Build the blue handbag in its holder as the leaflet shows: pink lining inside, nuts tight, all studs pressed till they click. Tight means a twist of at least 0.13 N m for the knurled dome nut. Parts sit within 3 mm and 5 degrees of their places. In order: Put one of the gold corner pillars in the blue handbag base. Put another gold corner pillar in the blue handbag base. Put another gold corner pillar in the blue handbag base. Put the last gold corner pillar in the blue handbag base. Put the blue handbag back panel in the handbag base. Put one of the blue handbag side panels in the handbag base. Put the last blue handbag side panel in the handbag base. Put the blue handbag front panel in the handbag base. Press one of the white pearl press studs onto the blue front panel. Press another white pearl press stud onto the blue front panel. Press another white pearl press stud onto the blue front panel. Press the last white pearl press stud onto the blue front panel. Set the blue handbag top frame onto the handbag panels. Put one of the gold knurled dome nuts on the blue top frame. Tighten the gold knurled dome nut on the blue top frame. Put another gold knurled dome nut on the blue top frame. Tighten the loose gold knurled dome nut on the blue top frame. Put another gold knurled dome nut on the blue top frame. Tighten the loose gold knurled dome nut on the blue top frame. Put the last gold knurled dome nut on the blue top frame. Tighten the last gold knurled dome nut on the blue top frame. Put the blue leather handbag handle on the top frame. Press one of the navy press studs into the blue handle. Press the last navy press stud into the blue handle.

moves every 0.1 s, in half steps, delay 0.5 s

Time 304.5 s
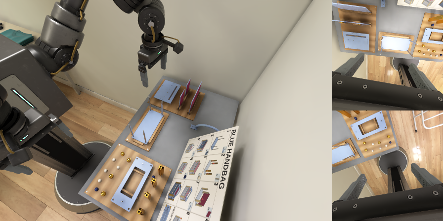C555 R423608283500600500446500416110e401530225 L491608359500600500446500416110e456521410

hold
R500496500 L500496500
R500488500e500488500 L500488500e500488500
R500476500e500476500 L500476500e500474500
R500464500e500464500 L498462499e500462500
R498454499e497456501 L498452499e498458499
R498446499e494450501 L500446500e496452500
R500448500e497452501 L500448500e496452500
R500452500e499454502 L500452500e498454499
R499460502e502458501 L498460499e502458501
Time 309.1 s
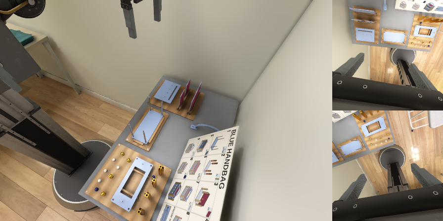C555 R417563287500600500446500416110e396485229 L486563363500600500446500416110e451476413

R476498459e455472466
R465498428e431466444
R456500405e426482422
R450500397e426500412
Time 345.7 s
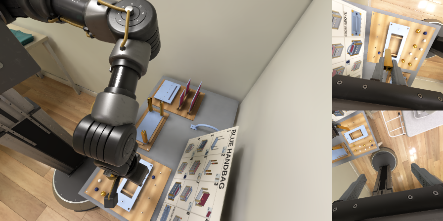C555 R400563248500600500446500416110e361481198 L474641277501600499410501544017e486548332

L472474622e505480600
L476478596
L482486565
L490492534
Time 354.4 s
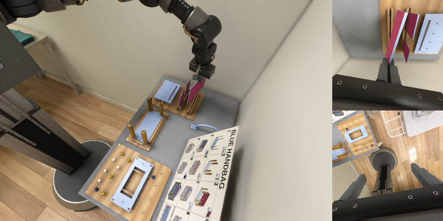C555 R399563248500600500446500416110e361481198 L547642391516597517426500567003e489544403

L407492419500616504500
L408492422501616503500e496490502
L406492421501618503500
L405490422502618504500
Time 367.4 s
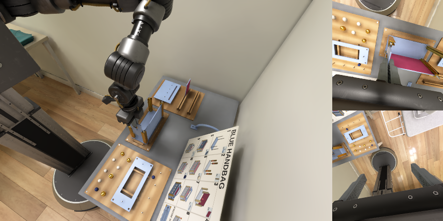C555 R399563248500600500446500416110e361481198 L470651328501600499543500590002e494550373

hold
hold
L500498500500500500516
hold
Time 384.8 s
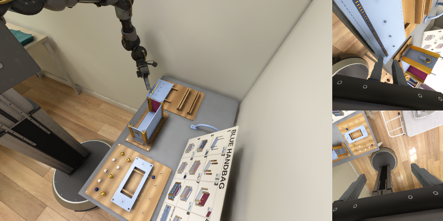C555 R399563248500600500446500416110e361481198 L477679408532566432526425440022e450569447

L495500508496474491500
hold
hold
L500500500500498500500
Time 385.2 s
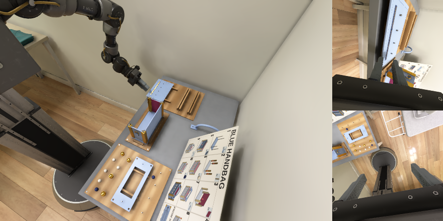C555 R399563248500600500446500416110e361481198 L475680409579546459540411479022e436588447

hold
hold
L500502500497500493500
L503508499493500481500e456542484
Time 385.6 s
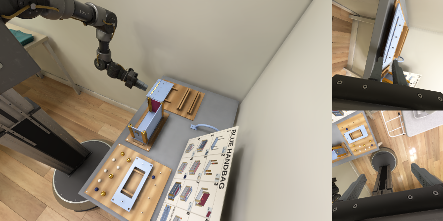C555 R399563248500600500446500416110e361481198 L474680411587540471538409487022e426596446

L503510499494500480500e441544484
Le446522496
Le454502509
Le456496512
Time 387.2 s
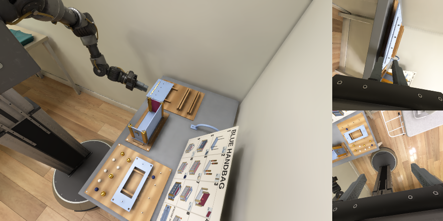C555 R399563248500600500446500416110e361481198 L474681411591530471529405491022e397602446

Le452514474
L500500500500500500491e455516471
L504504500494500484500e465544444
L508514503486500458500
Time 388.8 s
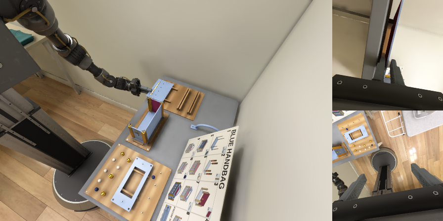C555 R399563248500600500446500416110e361481198 L482685408595500469500400500013e383624419

L500488500
L500468500
L507448497502504501500
L513434491502510501500
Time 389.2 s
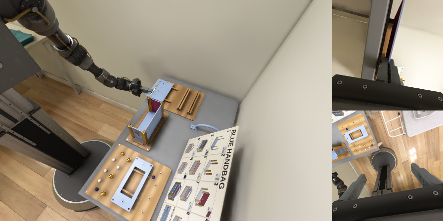C555 R399563248500600500446500416110e361481198 L483685408595500469500400500003e384624419

L534434477504524505500
L559446457509544513500
L580458442514558516500
L589462436516566515500
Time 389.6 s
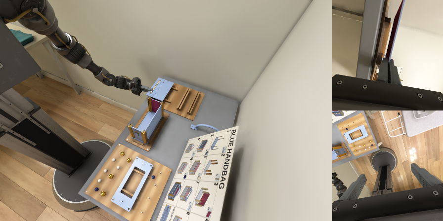C555 R400563248500600500446500416110e361481198 L483681408595501469501400500002e382623421

L589464436519568515500
L586462436522570514500
L575466446521562511500
L567468458520554506500
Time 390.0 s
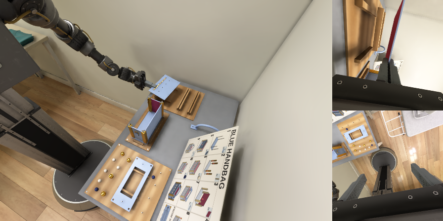C555 R399563248500600500446500416110e361481198 L491669402586508450506400495002e386613435

L558474466517546504500
L547474471518542502500
L532472476521536501500
L522472481522532500500
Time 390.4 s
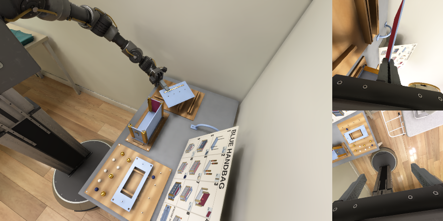C555 R400563248500600500446500416110e361481198 L510661388549525417509403476002e427595446

L515474481522532500500
L512468481525534497500
L500458481538540493500
L486448484548546488500
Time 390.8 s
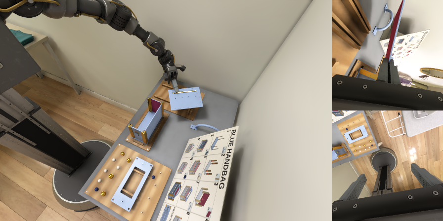C555 R400563248500600500446500416110e361481198 L519657382525535410503407464002e446588441

L475438487557550482500
L465424487564560470500
L459414486569570459500
L456412484565578451500
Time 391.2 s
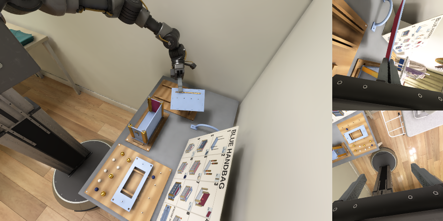C555 R399563248500600500446500416110e361481198 L522651378505550414492414450002e460577435

L448426481551582450500
L427454472531588458500
L407478464515594469500
L393496463506598480500
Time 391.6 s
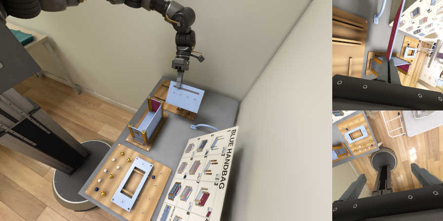C555 R399563248500600500446500416110e362481198 L516636375489585448450450429002e469557434

L391504463501598484500
L395506464499592487500
L407504464496580488500e508498491
L430502472495560492500
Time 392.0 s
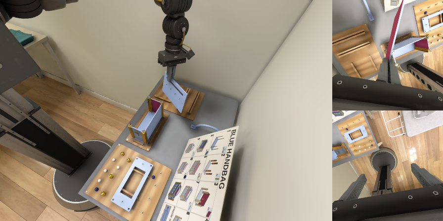C555 R399563248500600500446500416110e362481198 L502625371495597477407487465002e470552434

L455500481496538495500
L478500490498518499500
hold
hold
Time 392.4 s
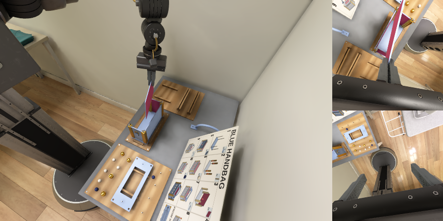C555 R399563248500600500446500416110e362481198 L484626365492598482402496521002e470552434

hold
L499514497
L499528497
L498534499499502502500
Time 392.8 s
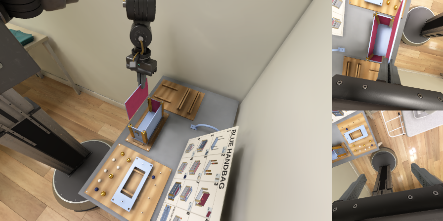C555 R399563248500600500446500416110e361481198 L476626362492598483410500543002e471552433

L498530499
L499522502
L501514503501500498500
L499512502
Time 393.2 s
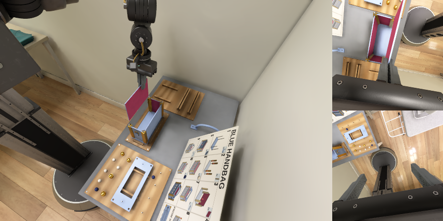C555 R399563248500600500446500416110e361481198 L476629362491598483410500543002e471553432

L499514497502500497500
L498518496505500496500
L499524494507500497500
L498536496506500499500
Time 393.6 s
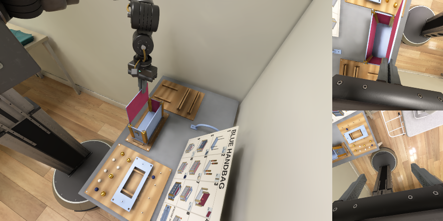C555 R400563248500600500446500416110e361481198 L476634362491598482410499544002e471555432

L498550496506500499500
L497566498
L498576499
L500578500
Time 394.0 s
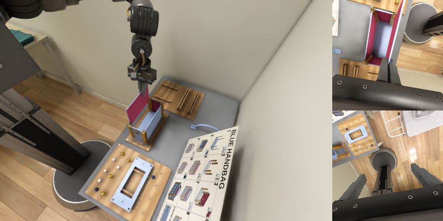C555 R399563248500600500446500416110e361481198 L476637362493599485410500544002e472556431

L500568500
L500552500
L499532502
L497516501
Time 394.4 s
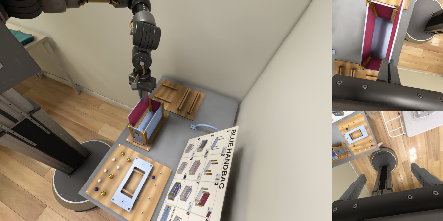C555 R399563248500600500446500416110e361481198 L475651361493599488410499544002e474564426

hold
hold
L500500500
hold
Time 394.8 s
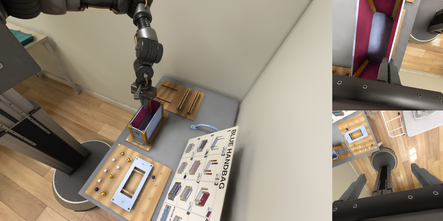C555 R400563248500600500446500416110e361481198 L476662361493599488410499544002e473569425

L500500500500500500516
hold
hold
hold
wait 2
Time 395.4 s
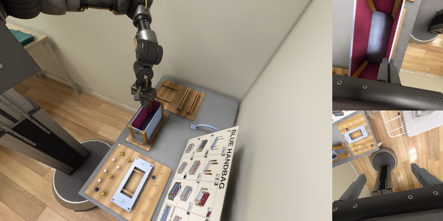C555 R399563248500600500446500416110e361481198 L475663361493599488410500544002e473569425

L500490500
L500474500
L498448496
L491422487
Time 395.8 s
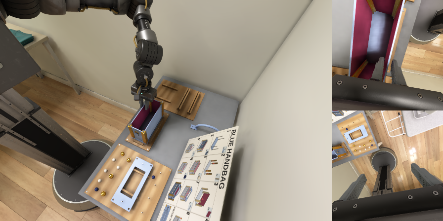C555 R399563248500600500446500416110e361481198 L475663361494599487410500544018e473569425

L485400476e518458490
L476390463e532444473
L471396453502504501503e542434456
L467412448503512499500e549438431
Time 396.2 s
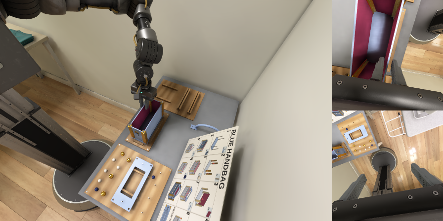C555 R399563248500600500446500416110e361481198 L475659361494599487410500544018e473567426

L465450444508524495500e555452410
L462494440514542493500e563468372
L459536434516556489500e561480330
L457568430517568485500e550488299
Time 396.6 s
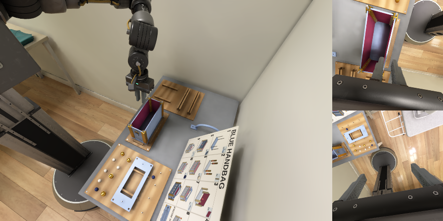C555 R399563248500600500446500416110e361481198 L473642357494599487410500544018e476560424

L456586427517576480500e531500273
L458590425515578476500e501526268
L459588424512578474500e473544279
L457590423506578473500e448568303
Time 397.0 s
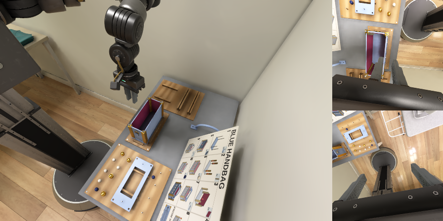C555 R399563248500600500446500416110e361481198 L465632344496600494422500562021e490549397

L459588424501578472504
L456590420498578473500
L458584421496574473500
L462578426493568477500
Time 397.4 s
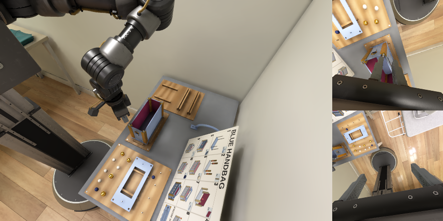C555 R400563248500600500446500416110e361481198 L457649329510599505463500593021e492554352

L468562439493554481500e448562462
L478544457494538487500e466540478
L485524476495522492500
L494510491497510498500
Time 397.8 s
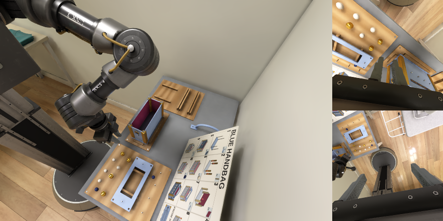C555 R399563248500600500446500416110e361481198 L448668313529595495517500599021e477572325

hold
hold
hold
hold
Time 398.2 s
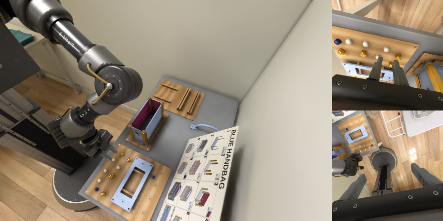C555 R399563248500600500446500416110e361481198 L443678303536591481548499588025e470580319

hold
L500514500e504518519
L503530499e507536540
L503540502e507544552
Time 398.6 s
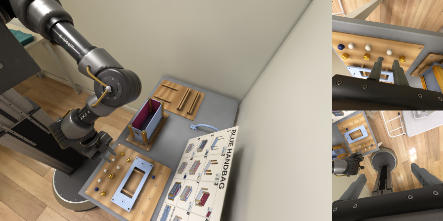C555 R399563248500600500446500416110e361481198 L442680302536591478552500586025e470582319

L503538502e506540549
L502524501e504524531
L500510500500500500474
hold
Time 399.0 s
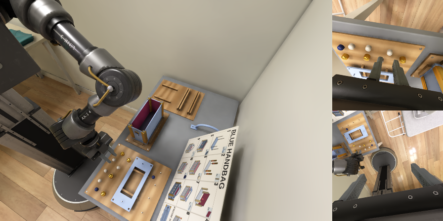C555 R399563248500600500446500416110e361481198 L442681301536591478551500586025e470583320

hold
hold
hold
hold
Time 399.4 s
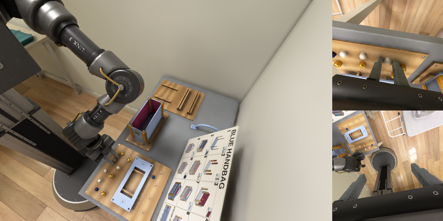C555 R400563248500600500446500416110e361481198 L443688302536591479551500586025e471590329

L500496500
L500480500e505500510
L500464504500494504500
L502460527503468518500
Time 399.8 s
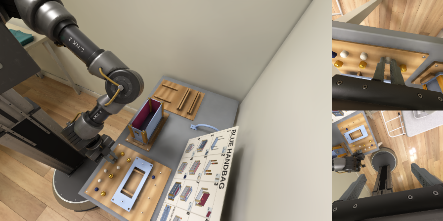C555 R399563248500600500446500416110e361481198 L443688302536591479551500586014e471590329

L504462553507438533500
L507466571509414546500e554478594
L504466576506404554500
L503466578500398559500
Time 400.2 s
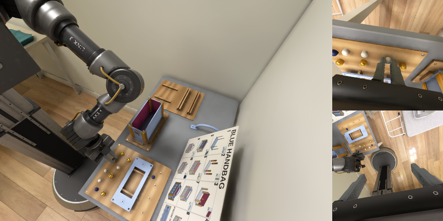C555 R399563248500600500446500416110e361481198 L442684302535591479550500586014e472590331

L502464575496398559500
L502462570490396560500
L503462566484398559500
L505460563479396558500e465462725
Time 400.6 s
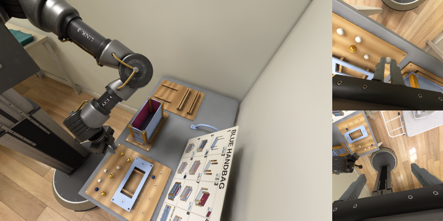C555 R399563248500600500446500416110e361481198 L443677314514599497499504600014e481585347

L511462561476396556500e440458713
L518472557471398553500e419458697
L527484555467398548500e407464668
L537496557462396545500e408466636
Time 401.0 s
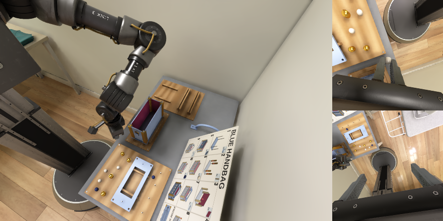C555 R400563248500600500446500416110e361481198 L444670327482598491440496580014e486581376

L546504558460396541500
L553510562455394537500
L558512566452396534500
L559514571450396530500
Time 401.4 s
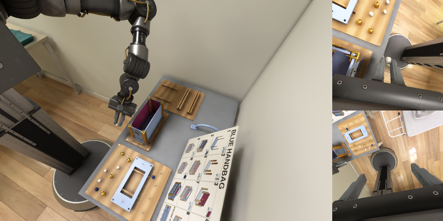C555 R399563248500600500446500416110e361481198 L446664339466583456406475525014e476574418

L556512572452400524500
L551512573451402521500
L549510572451408516500
L536510559460426510500
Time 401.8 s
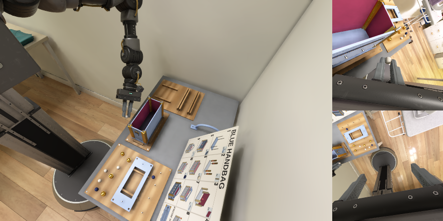C555 R399563248500600500446500416110e361481198 L455665350492558419421447470014e460570439

L522506543473448504500
L511504524487470501500
hold
hold
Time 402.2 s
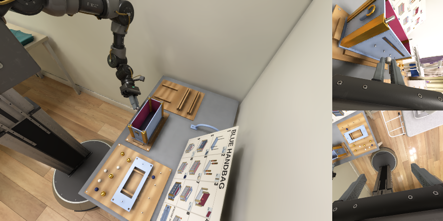C555 R399563248500600500446500416110e361481198 L468668365547530417465420452014e444589441

L502500501
hold
hold
L503504488e490506501
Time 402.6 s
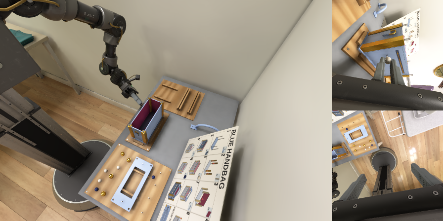C555 R399563248500600500446500416110e361481198 L471668371565521427478413455014e437597440

L508510477e487510499
L511512472
L513510473
L512506481
L511502490
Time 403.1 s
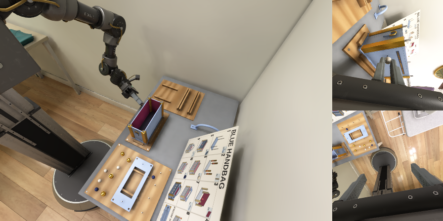C555 R399563248500600500446500416110e361481198 L471669370566521428478413455014e436598440

L510500495
L510500495
L510500495
L509500496
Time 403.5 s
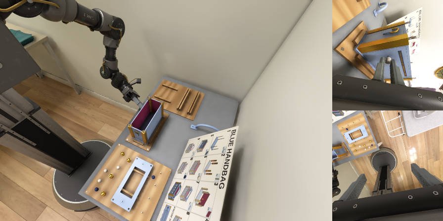C555 R399563248500600500446500416110e361481198 L473671365566521428478413455014e435600439

hold
L507500497
hold
hold
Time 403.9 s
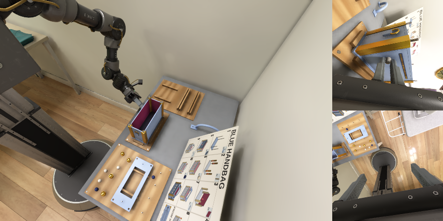C555 R399563248500600500446500416110e361481198 L475671364566521428478413455014e436600438

hold
hold
hold
hold
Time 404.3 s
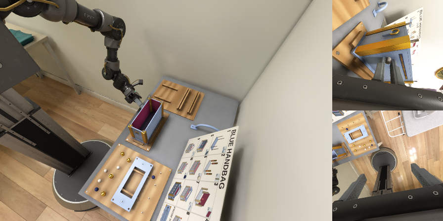C555 R399563248500600500446500416110e361481198 L476671364566521427478413455014e436600438

hold
hold
hold
hold
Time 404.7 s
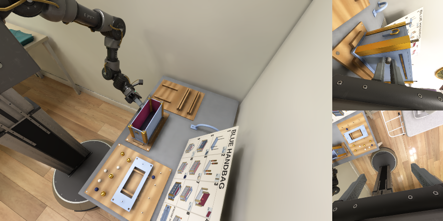C555 R399563248500600500446500416110e361481198 L476671364566521428478413455014e437600438

hold
hold
hold
hold
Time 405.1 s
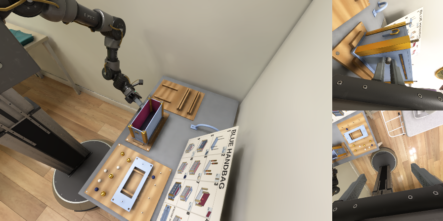C555 R399563248500600500446500416110e361481198 L476671364565521427478413455014e437600438

hold
hold
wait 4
L499500502
L493500503
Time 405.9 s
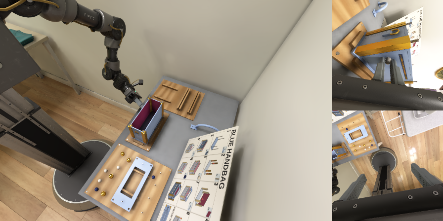C555 R399563248500600500446500416110e361481198 L476671364566521427478413455014e437600438

L493500503
hold
hold
hold
